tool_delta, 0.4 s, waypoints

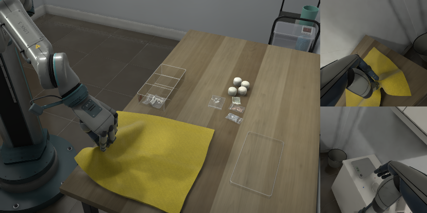R -614 304 628, 0 100 0, 4 0 -100, 93, tips 15 -10 122, 21 103 119, 4 105 123, -13 105 119, -28 101 98. L -141 580 548, 6 99 10, -86 0 52, 0, tips 13 -39 122, 21 -53 121, 4 -51 124, -13 -47 120, -28 -50 106. Camera 658, 1 63 77, 100 -1 0

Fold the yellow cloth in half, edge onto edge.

R500500500 L494438470512504502501t508462475i498522489m502515491r500500500
